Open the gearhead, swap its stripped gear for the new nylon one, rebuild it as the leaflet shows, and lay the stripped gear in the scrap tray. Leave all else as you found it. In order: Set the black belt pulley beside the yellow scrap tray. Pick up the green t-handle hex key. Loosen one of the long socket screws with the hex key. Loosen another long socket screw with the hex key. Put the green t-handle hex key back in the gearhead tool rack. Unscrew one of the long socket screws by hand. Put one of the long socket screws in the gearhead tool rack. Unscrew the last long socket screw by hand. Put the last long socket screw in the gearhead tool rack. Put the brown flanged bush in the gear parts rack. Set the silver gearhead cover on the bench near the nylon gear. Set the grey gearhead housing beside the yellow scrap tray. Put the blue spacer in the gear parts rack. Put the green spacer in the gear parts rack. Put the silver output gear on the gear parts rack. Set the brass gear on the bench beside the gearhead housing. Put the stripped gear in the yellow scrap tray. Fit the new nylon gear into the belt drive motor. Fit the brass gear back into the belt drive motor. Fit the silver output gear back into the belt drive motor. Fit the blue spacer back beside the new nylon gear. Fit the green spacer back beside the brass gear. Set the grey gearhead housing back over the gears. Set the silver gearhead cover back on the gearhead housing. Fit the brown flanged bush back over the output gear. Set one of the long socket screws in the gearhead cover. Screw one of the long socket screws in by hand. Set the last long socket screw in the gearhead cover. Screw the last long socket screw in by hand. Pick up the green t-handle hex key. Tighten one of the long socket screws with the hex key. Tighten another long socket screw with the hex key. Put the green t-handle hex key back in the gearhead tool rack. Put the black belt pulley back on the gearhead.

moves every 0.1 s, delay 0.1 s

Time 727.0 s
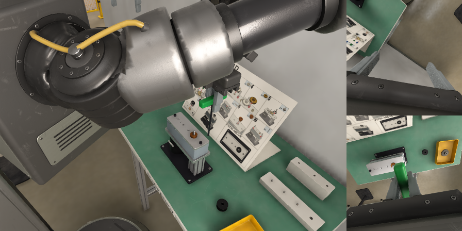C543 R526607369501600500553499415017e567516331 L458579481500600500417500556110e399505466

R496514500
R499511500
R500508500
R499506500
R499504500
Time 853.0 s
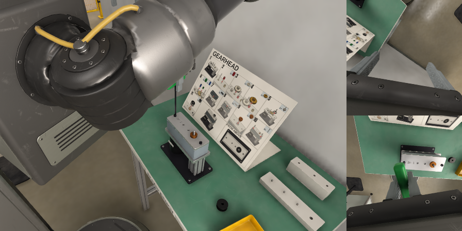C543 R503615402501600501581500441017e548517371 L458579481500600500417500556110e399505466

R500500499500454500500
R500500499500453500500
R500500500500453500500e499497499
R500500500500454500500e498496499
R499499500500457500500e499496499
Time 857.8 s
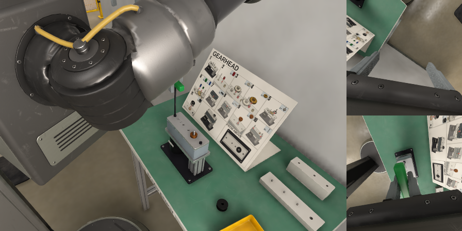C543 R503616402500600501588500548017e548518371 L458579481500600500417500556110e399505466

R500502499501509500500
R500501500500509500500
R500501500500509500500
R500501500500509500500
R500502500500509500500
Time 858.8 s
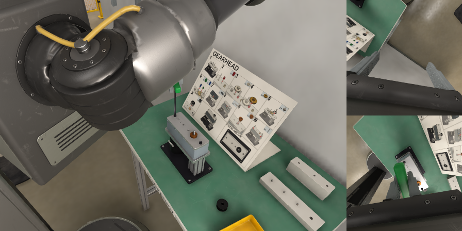C543 R503617402500600501598500519017e548519371 L458579481500600500417500556110e399505466

R500499500500497500500
hold
hold
hold
hold
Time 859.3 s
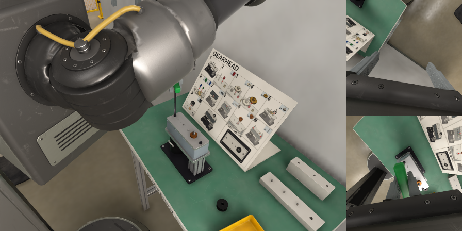C543 R503616402500600501598500518017e548519371 L458579481500600500417500556110e399505466

hold
R500501500
R500502500
R500503500
hold
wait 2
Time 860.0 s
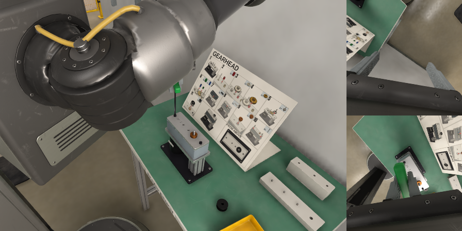C543 R503617402500600501598500518017e548519371 L458579481500600500417500556110e399505466

hold
R500502500
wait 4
R500503500
hold
hold
R499504500500506500500
R500504500500518500500
R501504500500527501500
R501503500500531501500
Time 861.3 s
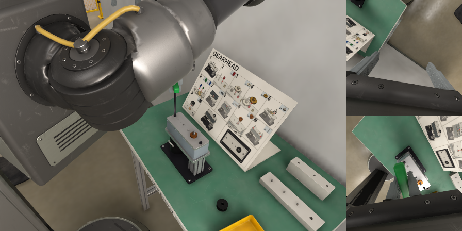C543 R503617402501600501600499508017e548519372 L458579481500600500417500556110e399505466

R500503500500531500500
R500504500500531500500
R500504500500532500500
R500503500500532500500
R500503500500532500500
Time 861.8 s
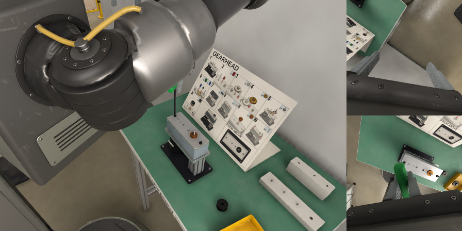C543 R503617402501600501590500457017e549521372 L458579481500600500417500556110e399505466

R501503500500531501500
R501504500500531501500
R500504500500532500500
R500504499500532500500
R500503499500532500500
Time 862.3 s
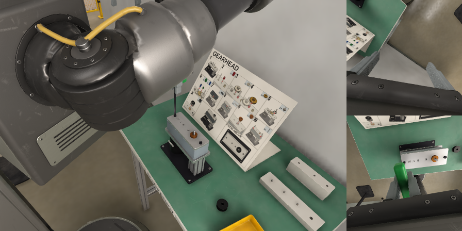C543 R503617402501600501556500417017e549523372 L458579481500600500417500556110e399505466

R500503499500532500500
R500504500500532500500
R500504500500528500500
R500500500500494500500
hold
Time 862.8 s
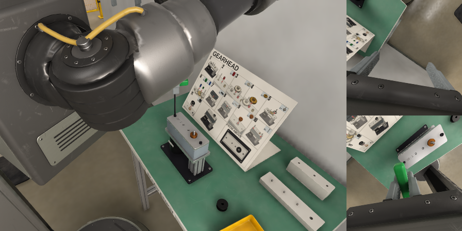C543 R503617402501600500509500400017e549524372 L458579481500600500417500556110e399505466

hold
hold
hold
R500500500500502500500e498495500
R501500500500503500500e497492500
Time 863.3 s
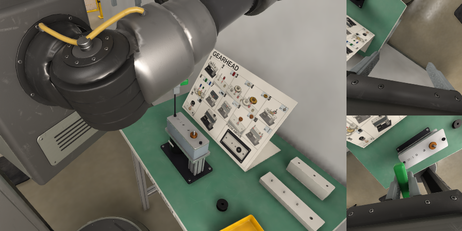C543 R503617402501600500523500403017e550524372 L458579481500600500417500556110e399505466

R501500500500503500500e497491500
R501500500500503500500e497492501
R500500500500503499500e497494501
R500500500500503499500e498497501
R500500499500503499500
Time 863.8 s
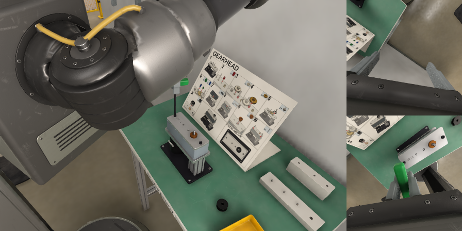C543 R503617402501600500518500402017e548521372 L458579481500600500417500556110e399505466

R501500499500503500500
R501500499500503500500
R501500499500503500500
R500500499500503499500
R500500499500503499500
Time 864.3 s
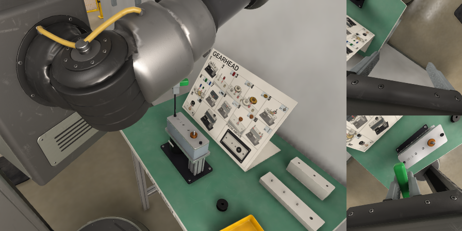C543 R503617402501600501512501401017e549521371 L458579481500600500417500556110e399505466

R500500499500503499500
R501500500499503500500
R501500500499503500500
R501500500500503500500
R500500500500503499500
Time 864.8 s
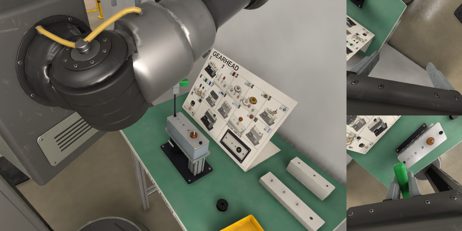C543 R503617402501600500508500400017e549521371 L458579481500600500417500556110e399505466

R500500500500504499500
R500500500500504499500
R500500500500504499500
R500500500500504499500
hold
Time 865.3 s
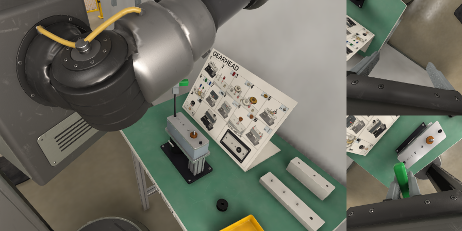C543 R503617402501600500504500400017e548521372 L458579481500600500417500556110e399505466

R501500500500503500500
hold
hold
R500500499501503499500
hold
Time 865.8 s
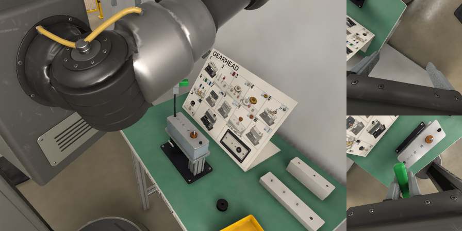C543 R503617402501600500502500400017e548521371 L458579481500600500417500556110e399505466

R500500500500503499500
hold
hold
R501500498501503500500
hold
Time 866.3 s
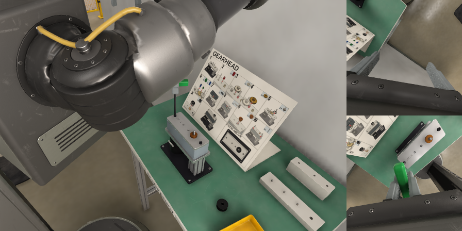C543 R503617402501600500500500400017e548521372 L458579481500600500417500556110e399505466

R500500500500504499500
R500500500500504499500
R499500500500505499500
R500500500500505500500
R500500500500505500500
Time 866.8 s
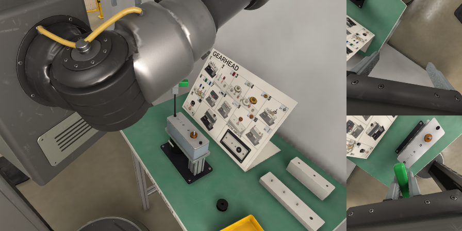C543 R503617402501600501496501400017e548521372 L458579481500600500417500556110e399505466

R500500501500505500500
hold
R499500501500504499500
R499500500501505499500
R500500500501505500500
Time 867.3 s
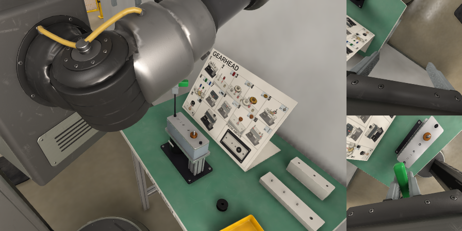C543 R503617402501600500491500400017e548521372 L458579481500600500417500556110e399505466

R499500500500501499500
hold
hold
hold
hold
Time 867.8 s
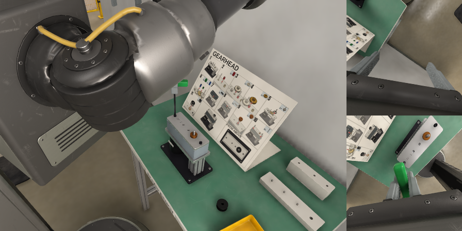C543 R503617402502600500489500401017e547521373 L458579481500600500417500556110e399505466

R500499500500499500500
R500498500500498500500
R500493500500498500500
R500488499500498500500
R500480499500497500500
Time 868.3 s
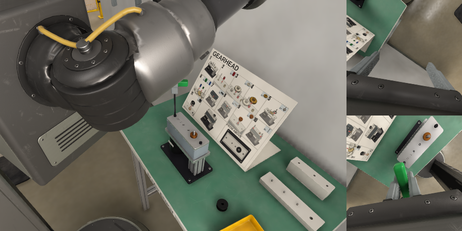C543 R503617402502600500491500400017e548521372 L458579481500600500417500556110e399505466

R501473498501495501500
R503476496500492501500
R508481493500491501500
R516488489500491501500
R524496484500493501500
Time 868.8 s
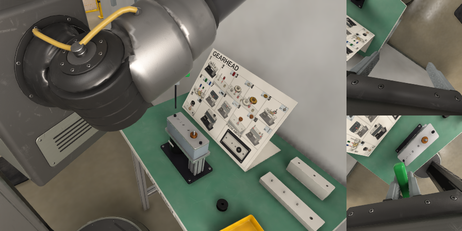C543 R504606401501600501502501400017e549514367 L458579481500600500417500556110e399505466

R534502478499492501500e523502466
R540504473499491500500e526503458
R544504468500490500500e527506451
R546503467500490500500e526508447
R547502468500490500500e523508446
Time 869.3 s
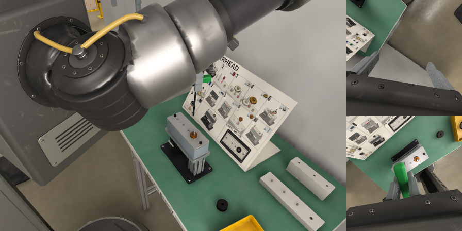C543 R521607389499600500516500401017e561515348 L458579481500600500417500556110e399505466

R546503467500490499500e519509447
R545504468500490499500e516511447
R545506469500490499500e512513449
R547505470500490500500e508513451
R547504469500490500500e505512453
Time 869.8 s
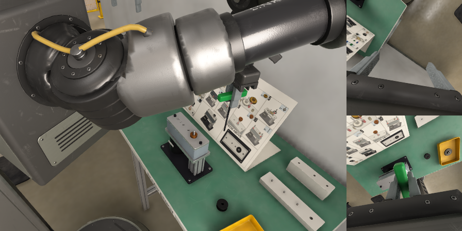C543 R544609373499600500533501406017e570520321 L458579481500600500417500556110e399505466

R544504469500490499500
R543504472500491499500
R543506477500492499500
R543508486499493499500
R544512495499495499500
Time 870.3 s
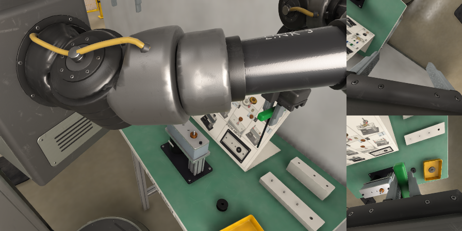C543 R566611359499600501548501412017e571527300 L458579481500600500417500556110e399505466

R545516504500497499500
R546519512e502503520
R547521518500499499500
R547522522
R546523524
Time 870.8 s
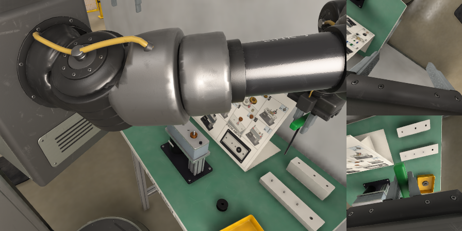C543 R589619360499600500553500415017e572530306 L458579481500600500417500556110e399505466

R543521521
R537520517e500518535
R526522513
R516527509
R508530506
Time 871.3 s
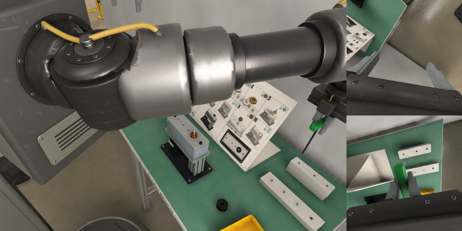C543 R609630368499600500553500415017e573537324 L458579481500600500417500556110e399505466

R502529504e499524508
R500524503
R500518502
R500510501
hold
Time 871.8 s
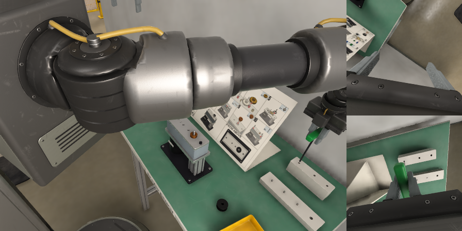C543 R611643370500600500553500415017e572547330 L458579481500600500417500556110e399505466

hold
hold
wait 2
R500500501
R500501501
R500502501
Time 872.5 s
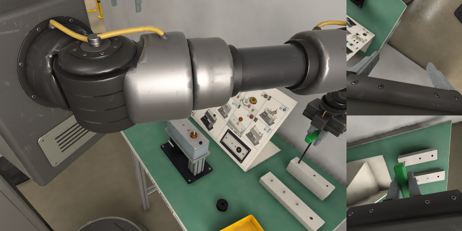C543 R611644370500600500553500415017e572548330 L458579481500600500417500556110e399505466

R500502501
R500503500
R500503500
R500500500
hold
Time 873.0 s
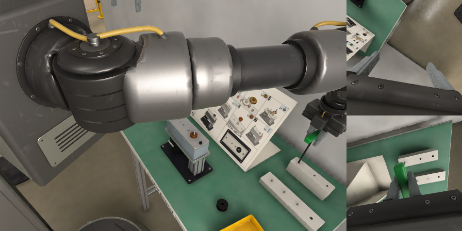C543 R611645370500600500553500415017e572549331 L458579481500600500417500556110e399505466

hold
hold
hold
hold
hold
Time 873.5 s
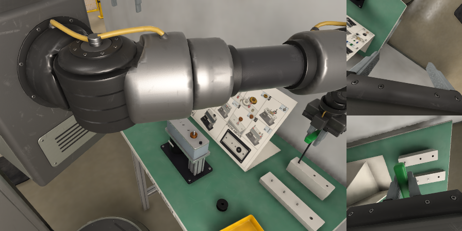C543 R611645370500600500553500415017e572549331 L458579481500600500417500556110e399505466

hold
R501500499
hold
R501501499
R500502500
R500502500
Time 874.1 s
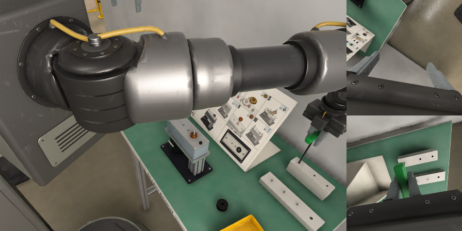C543 R611645370500600500553500415017e572549331 L458579481500600500417500556110e399505466

R500502500
R500502500
R500504500
R500505500
R500506499
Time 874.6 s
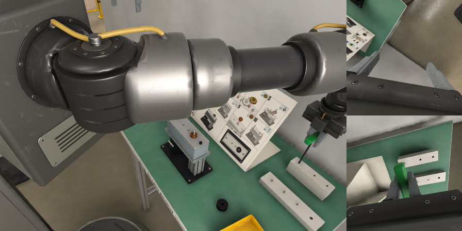C543 R611646370500600500553500415017e572550331 L458579481500600500417500556110e399505466

R500505500
R500505500
R500505500
R500506500
R500506500
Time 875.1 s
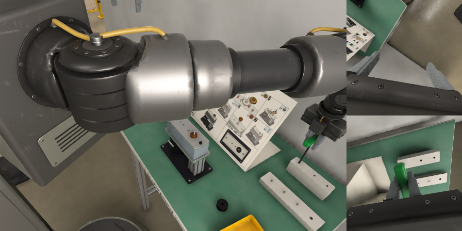C543 R611649370500600500553500415017e571552332 L458579481500600500417500556110e399505466

R500506500
R500506500
R500505500
R500505500
R500505500
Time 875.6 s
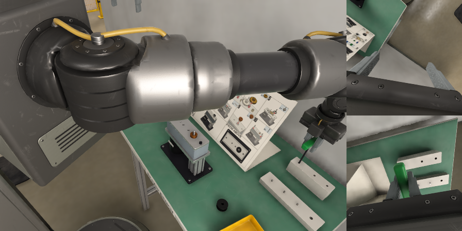C543 R611652370500600500553500415017e571554333 L458579481500600500417500556110e399505466

R500506500
R500506500
R500506500
R500506500
R500506500
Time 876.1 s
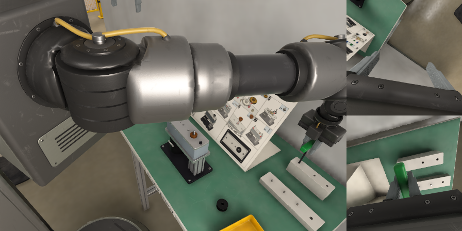C543 R611655370500600500553500415017e571556334 L458579481500600500417500556110e399505466

hold
R500502500
hold
hold
R501501499500500501519
hold
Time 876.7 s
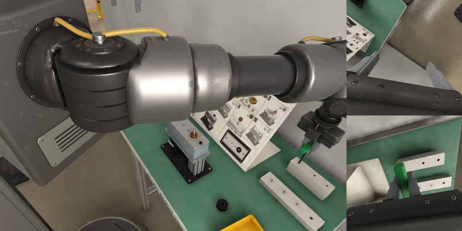C543 R611657370500600500553500415017e570557334 L458579481500600500417500556110e399505466

R500501500500500500500
R500501500
hold
hold
hold
